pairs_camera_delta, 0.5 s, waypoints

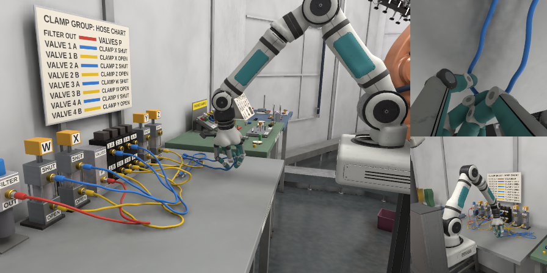R 99 103 1156, 16 92 36, 96 -23 15, 24, tips 0 -16 146, -20 6 93, 15 22 146, -10 13 147, 12 4 124. Base. Camera 393, 1 -98 -22

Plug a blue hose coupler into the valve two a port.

position x=+2 y=+6 z=+2 grip=+4 thumb thumb_x=+0 thumb_y=+0 thumb_z=+0 index index_x=+0 index_y=+0 index_z=+1 middle middle_x=+7 middle_y=+8 middle_z=+0 ring ring_x=+0 ring_y=+0 ring_z=+0 little little_x=+0 little_y=+0 little_z=+0 | base forward=+0 left=+0 turn_left=+0.0
